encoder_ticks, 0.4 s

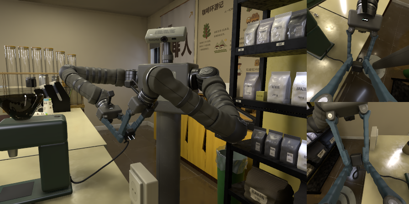R joints 99 41 -113 122 -113 20 11, 471 41 151, 21 80 -57, 97 -26 0, 38. L joints 54 30 -37 105 -128 121 -83, 474 52 181, -16 -61 -77, -97 26 0, 34. Camera 1077 511 386, -86 -49 -13, -50 87 0
3171,2520,760,3437,767,2271,2174,38,2660,2388,1622,3244,591,3426,1103,34

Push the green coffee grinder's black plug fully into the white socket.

3174,2529,756,3443,775,2268,2167,60,2660,2388,1622,3245,590,3426,1103,0
